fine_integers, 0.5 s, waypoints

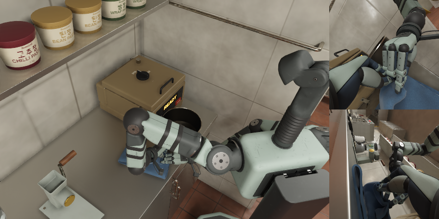R 274 348 57, 34 82 -47, -37 57 73, 0, tips 12 34 106, 13 46 106, 5 38 53, -8 36 47. L 314 336 67, 27 -27 -92, -66 65 -38, 0, tips 14 -29 105, 16 -44 106, 5 -38 53, -8 -36 47. Camera -389 519 1086, 69 -17 -71, -19 -98 5
27425,34777,5651,-2374,23274,12452,0,1182,3365,10598,1337,4640,10625,500,3811,5250,-848,3592,4686,31357,33563,6698,-11420,27126,-5415,0,1427,-2924,10513,1559,-4439,10601,546,-3770,5282,-829,-3609,4702

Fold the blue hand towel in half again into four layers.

26815,34255,4999,-2445,23282,12529,27,1445,5555,9810,1723,2660,9882,500,3812,5236,-846,3595,4678,31416,32905,5496,-11328,26995,-5706,0,1400,-4743,9845,1660,-2648,9805,547,-3772,5274,-827,-3612,4695
